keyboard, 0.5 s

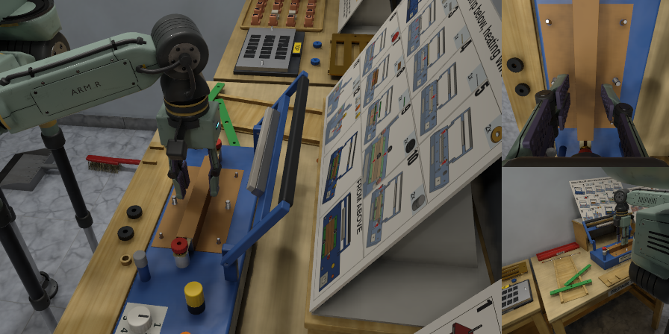R -107 549 616, 0 100 0, 99 0 -15, 41. Base. Camera 660, -2 64 77, 100 4 0

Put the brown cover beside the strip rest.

> f12
